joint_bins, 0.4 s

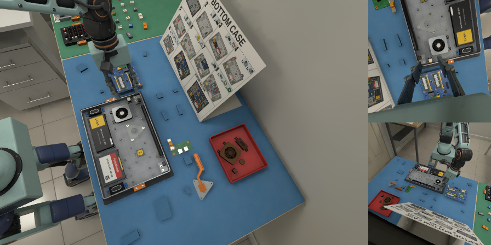R joints -4 22 19 105 -21 61 -53, 465 95 67, -1 -22 -98, -100 5 0, 51. Torso joints 229. Camera 451 -280 632, 24 30 -92, 89 -45 8

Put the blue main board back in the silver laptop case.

116 150 142 100 148 120 134 95 128
